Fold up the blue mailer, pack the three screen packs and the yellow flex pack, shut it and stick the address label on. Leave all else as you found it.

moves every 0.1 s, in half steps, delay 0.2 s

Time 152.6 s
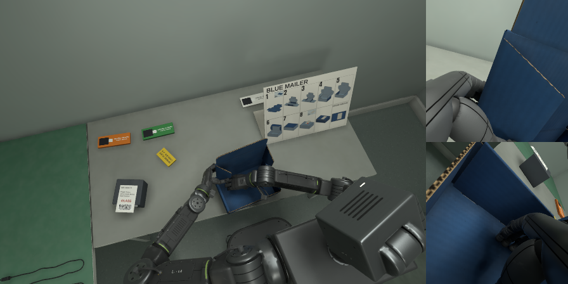C566 R519783318497599512400498491071t511496604i517580605m504581605r490581602l477581590e616744304 L504755328582547533537500407042t512493604i518439605m503439605r489438602l477434592e445703233

L503500503i500505500m500505500r500505500
Li500505500m500505500r500505500l500504500
Li500505500m500505500r500505500l500505500
Li500505500m500505500r500505500l500505500
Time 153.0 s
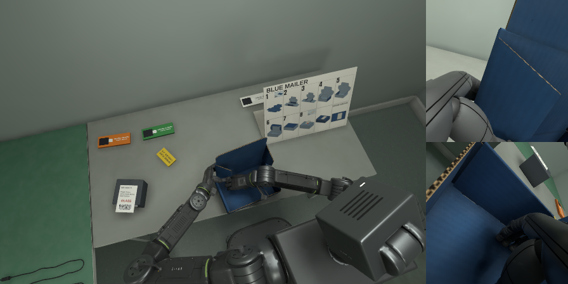C566 R519783318497599512400498491071t511496604i517580605m504581605r490581602l477581590e616744304 L504755328582547533538500407037t512494605i518444605m503444605r489443602l477439592e445703234

Li500505500m500505500r500505500l500505500
Li500505500m500505500r500505500l500505500
Lt501491500i500504499m500502499r500506500l500507500
Lt502477497i499509496m500504497l500507500
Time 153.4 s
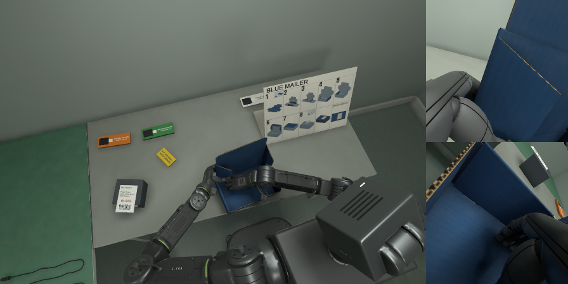C566 R519783318497599512400498491071t511496604i517580605m504581605r490581602l477581590e616744304 L504755329582547533538500407033t512494605i518449606m503449606r489449602l477445592e445703234

Lt503464492i499514493m500506496r501504498
Lt503467491i499515493m500508496r501507497l500503500
Lt502475491i499518493m501513496r501508497l500503500
Li499518493m501512497r501506498l500508500
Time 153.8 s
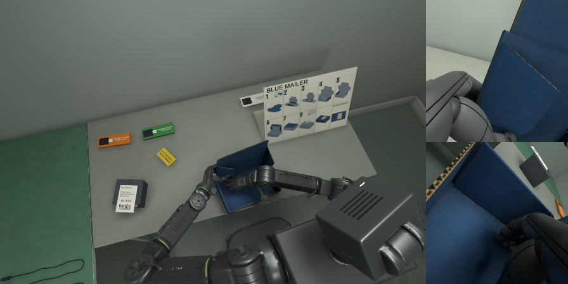C566 R519783318497599512400498491071t511496604i517580605m504581605r490581602l477581590e616744304 L504755329582547533538500407006t513473602i517455603m503454603r490453602l477452592e445703234

Lt501484494i499512496m501510497r501505498l500505500
Rt501502501i501501501 Lt501492497i499505497m500503498r500501499l500501500
Rt501501501i501502500m500502500r500502500l500502499 Lt500498499i500497499m499497499r499498500l500497500
Rt501499501i501503500m500503500r500503500l500503499 Lt500499499i501496499m499496499r500497500l501496500
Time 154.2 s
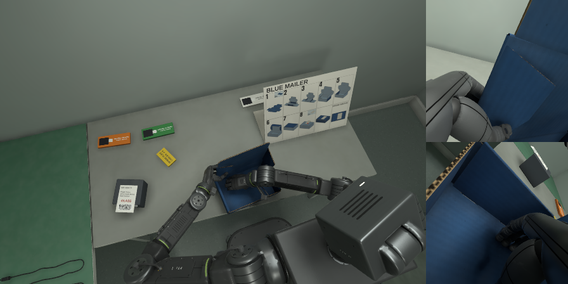C566 R519783318497599512400498491071t511496604i517580605m504581605r490581602l477581590e616744304 L504755329582547533538500407004t513474603i516458604m504457604r490456601l476456593e445703234

Ri501504500 Lt500500499i501497500m499496500r500497500l500497500
Ri501505500 Lt500501500i500497500m500497500r500497500l500495500
Rt502498499i502506499 Lt500504500i500495500m500495500r500495500l501495499
Ri502505499 Lt500513502i501484501m500485501r500484501l500488500
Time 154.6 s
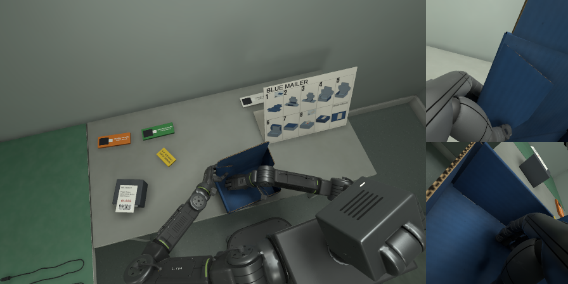C566 R519783318497599512400498491072t511496605i517580606m504583605r489584602l477583588e616744304 L504755329582547533538500407010t513475602i517453604m503452604r490452601l476452593e445703234

Lt500522501i501476501m500480501r500480501l500481500
Rt503499500 Lt501526500i501476501m500478501r500477500l500477499
Lt501528498i500481501m500483501r500483501l500479497
Rt504500501 Lt503523496i500486500m500484500r500485500l501486496
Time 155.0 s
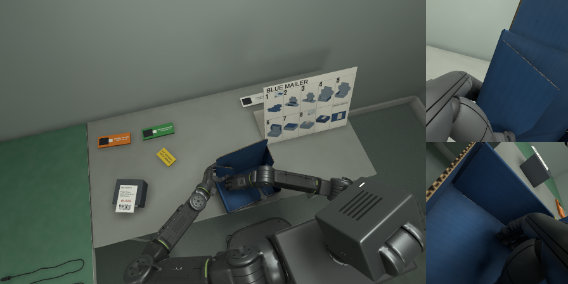C566 R519783318498599512400499491077t511495604i518585605m504583605r490584602l477583588e615744304 L504755328582547533538500407044t513491604i517434605m503436605r490435603l476436593e445703234

Rm499501501 Li500492500r500490500
Lt501506498r500494499l500496498
Rt505499500i500499500 L502498499t501500499
L485496484t499497501
